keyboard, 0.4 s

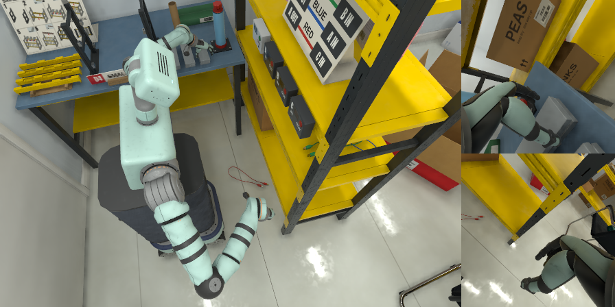R 80 1115 326, -32 94 -8, 92 33 22, 25, tips 13 13 105, 13 66 105, 5 36 63. L -190 984 1214, -7 96 27, -97 0 -24, 70, tips 13 1 105, 18 -81 106, 4 -82 105. Base. Camera 1829, -4 86 50, 100 5 0

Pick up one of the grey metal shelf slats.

L> d2 f19 k1 z5
